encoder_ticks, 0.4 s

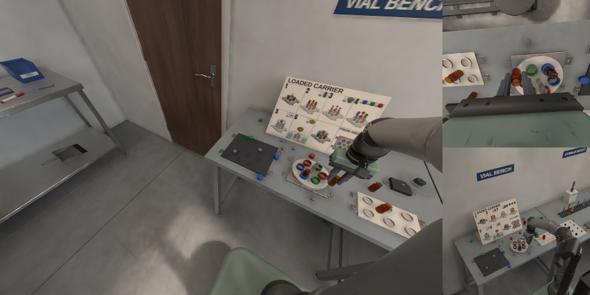R joints -6 9 -10 113 2 59 -5, 461 -24 87, 0 0 -100, 0 100 0, 22. Torso joints 405. Base. Camera 2 191 557, 60 35 -72, 50 -86 0
1979,2148,1932,3330,2068,2716,1992,22,405,0,0,2048

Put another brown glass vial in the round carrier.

1967,2223,1946,3232,2079,2737,2014,14,405,0,0,2048
